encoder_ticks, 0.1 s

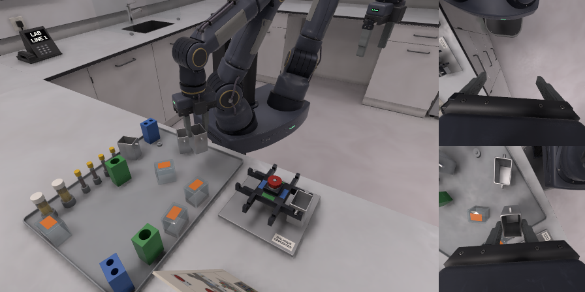R joints -68 41 -145 128 20 67 -76, 167 -385 1047, 0 0 -100, 16 99 0, 41. L joints -45 7 -13 86 -15 98 32, 356 125 1226, 0 0 -100, 0 100 0, 110. Torso joints 530. Base. Camera 706 -691 1471, -64 46 -62, 60 80 -2
1275,2510,393,3509,2273,2809,1187,41,1536,2133,1902,3021,1874,3162,2406,110,530,0,0,2048

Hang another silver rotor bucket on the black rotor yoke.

1267,2524,390,3494,2268,2834,1187,35,1536,2133,1902,3021,1874,3161,2406,110,530,0,0,2048
